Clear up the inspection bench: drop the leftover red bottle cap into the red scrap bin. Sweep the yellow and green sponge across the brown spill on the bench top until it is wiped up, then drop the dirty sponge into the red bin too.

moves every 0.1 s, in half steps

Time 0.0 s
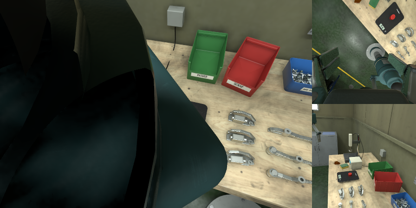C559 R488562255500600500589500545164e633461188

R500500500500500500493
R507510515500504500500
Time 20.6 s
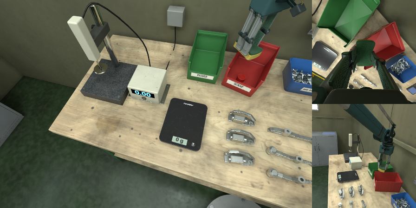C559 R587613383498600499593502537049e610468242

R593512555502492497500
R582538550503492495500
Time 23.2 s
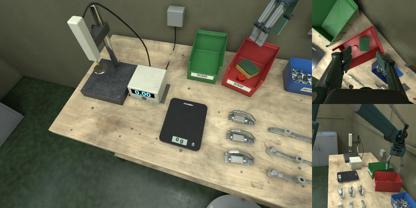C559 R604610393500600500591500542100e614470249

R500478500501500498540
R500494500501500498540
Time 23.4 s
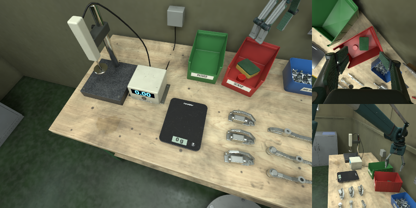C559 R604608393500600500591500542112e614470247

R500502500500500500540
R502502501500500500540
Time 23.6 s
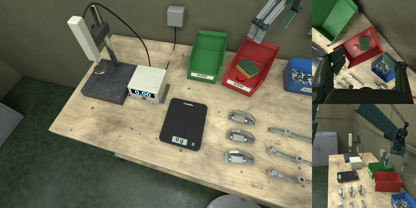C559 R604608393500600500591500542144e614470247

R500500500500500500530
hold
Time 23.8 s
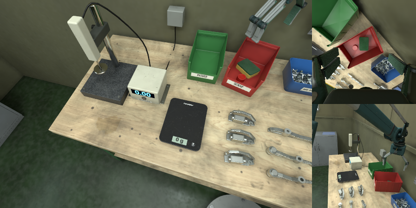C559 R604608393500600500591500542164e614470247

hold
hold
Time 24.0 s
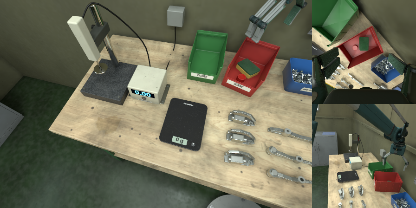C559 R604608393500600500591500542164e614470247

hold
hold
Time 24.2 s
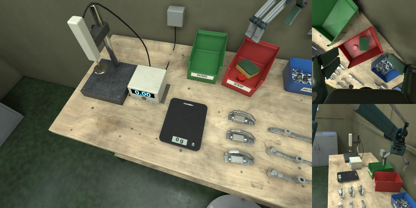C559 R604608393500600500591500542164e614470247

hold
hold
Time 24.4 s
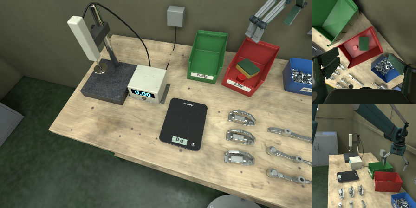C559 R604608393500600500591500542164e614470247

hold
hold
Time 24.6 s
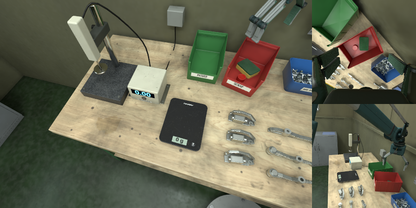C559 R604608393500600500591500542164e614470247

hold
hold
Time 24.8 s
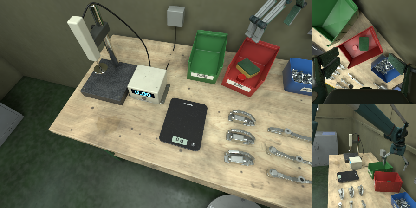C559 R604608393500600500591500542164e614470247

hold
hold
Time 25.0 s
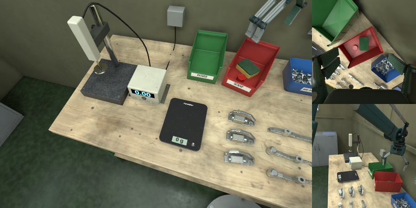C559 R604608393500600500591500542164e614470247

hold
hold
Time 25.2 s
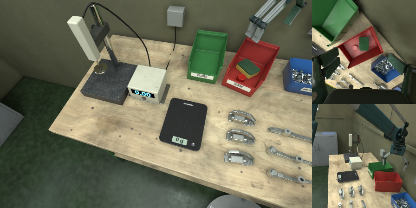C559 R604608393500600500591500542164e614470247

done
